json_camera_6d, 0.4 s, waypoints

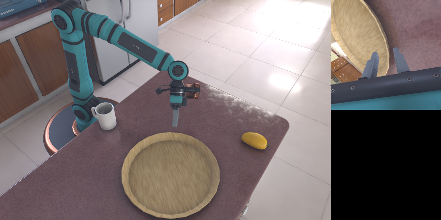R 43 55 1122, -6 99 14, 11 -14 98, 34. Camera 901, -2 -71 -71
{"arm": {"position": [0.043, 0.055, 1.122], "rotation": [-0.992, -0.077, 0.101, 0.111, -0.137, 0.984], "gripper": 0.034}}

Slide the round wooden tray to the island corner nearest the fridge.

{"arm": {"position": [0.042, 0.103, 1.128], "rotation": [-0.992, -0.077, 0.101, 0.111, -0.136, 0.984], "gripper": 0.034}}
